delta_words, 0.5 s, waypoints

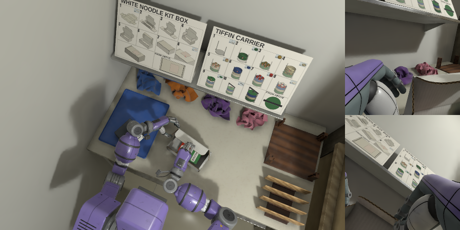R 71 1341 403, 40 53 75, 24 -85 47, 0, tips 15 36 125, 21 50 125, 4 51 125, -12 51 121. L 2 1405 503, 65 72 -24, -58 27 -77, 48, tips 14 -15 124, 21 -77 125, 4 -79 125, -13 -79 121. Base. Camera 2332, 0 92 39, 100 1 0

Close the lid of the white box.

R down 1 tipaway 0t501508498i500494498m500498499r500501500 L right 37 up 1 near 16 tipaway 0 open 7t501508501i500496500m500501500r500500500
